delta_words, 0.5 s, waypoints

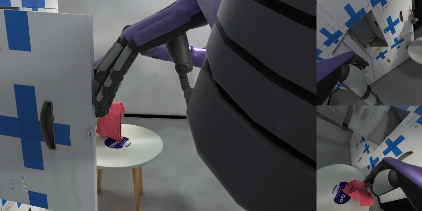R -217 406 1175, -6 100 -2, -57 -6 -82, 0, tips 26 69 218, 40 91 221, 8 89 219, -22 88 213, -48 91 191. L -8 195 559, 0 100 0, 100 0 5, 168, tips 26 18 216, 37 -182 218, 7 -183 219, -22 -184 213, -49 -181 180. Camera 1010, 2 33 94, 100 -6 0

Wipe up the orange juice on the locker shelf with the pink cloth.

R left 11 up 30 near 100 tipnear 3 cw 12 tipleft 3t504538485i495476491m500491496l500500500 L right 0 tipaway 0
